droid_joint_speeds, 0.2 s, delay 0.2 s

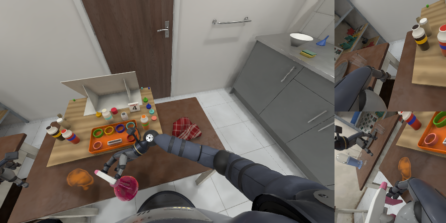R joints 32 6 -69 86 96 -56 36, 253 212 163, -90 43 -10, 42 79 -44, 57, tips 14 12 124, 24 80 125, 6 88 125, -10 43 56, -22 42 51. L joints -36 35 47 119 30 -75 34, 297 585 150, 0 0 -100, -66 -75 0, 96, tips 15 12 123, 24 -104 125, 6 -106 125, -10 -40 66, -22 -39 59. Torso joints 745. Base. Camera 127 -6 702, 63 -6 -77, -9 -100 0

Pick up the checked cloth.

[0.16, 0.03, -0.19, 0.20, -0.15, -0.20, 0.83, 0.57, 0.005, 0.000, -0.002, -0.001, -0.007, -0.002, 0.000, 0.000, 0.000, 0.000, 0.000, 0.000, 0.000, 0.000, 0.000, 0.00, 0.00, 0.00, -0.01, 0.00, 0.00, 0.00, 0.00, 0.000, 0.000, 0.000, 0.000, 0.000, 0.000, 0.000, 0.000, 0.000, 0.000, 0.000, 0.000, 0.000, 0.000, 0.000, -0.001, 0.000, 0.000, 0.00]
